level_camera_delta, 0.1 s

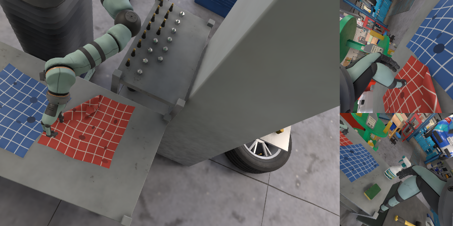R -466 565 566, 0 100 0, -34 0 -94, 81, tips 13 -10 103, 18 89 104, 3 90 105. L -159 820 242, 18 98 -13, 37 6 93, 33, tips 13 -16 105, 17 -62 105, 4 -63 105. Camera 1765, 25 90 36, 96 -27 0

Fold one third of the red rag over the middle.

R500500500 L487506490496515493501t500500500i500500500m500500500
